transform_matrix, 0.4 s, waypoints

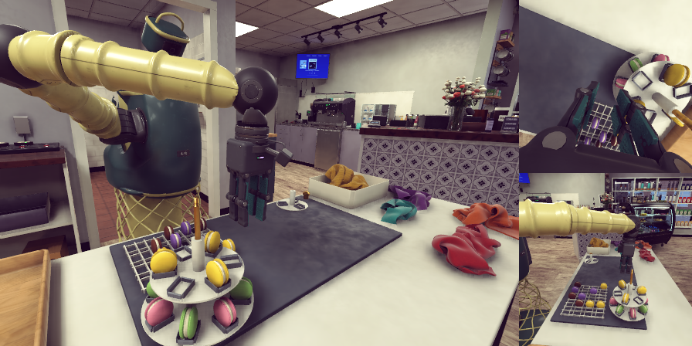R 851 -235 981, -5 0 -100, -9 -100 1, 33. Camera 1191 -568 1180, -66 71 -24, 73 68 2
matrix: 0.995 -0.089 -0.051 0.851 -0.089 -0.996 -0.002 -0.235 -0.051 0.007 -0.999 0.981; gripper: 0.033

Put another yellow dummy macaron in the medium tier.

matrix: 0.987 -0.161 -0.002 0.730 -0.161 -0.987 0.001 -0.192 -0.002 0.000 -1.000 0.888
